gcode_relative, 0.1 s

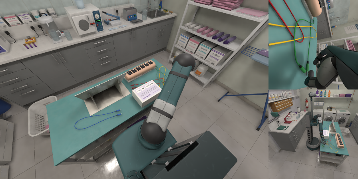R 370 -573 40, -19 -48 -86, 88 -48 7, 13, tips 18 27 106, 17 66 108, 7 44 74. Base. Head -31 53. Camera 4 135 812, 52 -31 -80, -51 -86 0

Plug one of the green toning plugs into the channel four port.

G91 G1 X0.5 Y-1.2 Z-0.1 A-1.9 B2.0 C2.1 S12.8
